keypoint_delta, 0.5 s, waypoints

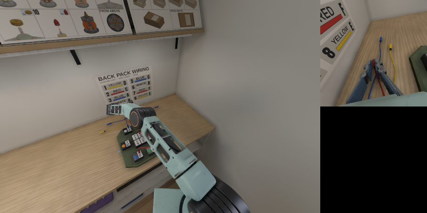R -167 657 680, 55 59 59, 73 0 -68, 11. Head 2 42. Camera 683, 0 67 74, 100 0 0

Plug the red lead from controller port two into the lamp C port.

R538384525467561439450561453 E500499
